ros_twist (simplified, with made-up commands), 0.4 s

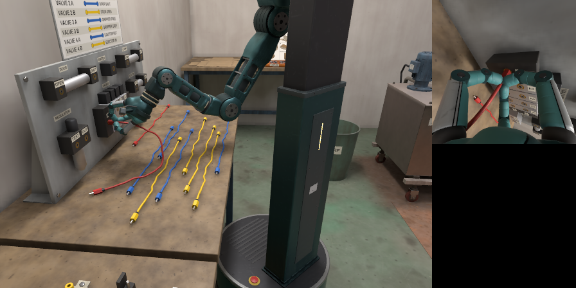R 295 539 936, 71 54 -46, 68 -34 65, 5, tips 0 -12 134, 6 4 132, -12 7 135. Base. Camera -689 865 1290, 71 -56 -42, -63 -78 -2

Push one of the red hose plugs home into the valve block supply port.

twist: {linear: {x: -0.002, y: 0.001, z: 0.008}, angular: {x: 0.00, y: 0.00, z: 0.00}}
gripper: {position: 0.000}
thumb: {thumb_x: 0.000, thumb_y: 0.005, thumb_z: -0.003}
index: {index_x: -0.008, index_y: -0.003, index_z: -0.003}
middle: {middle_x: 0.008, middle_y: -0.005, middle_z: -0.007}
cmd_vel: {linear: {x: 0.000, y: 0.000}, angular: {z: 0.000}}
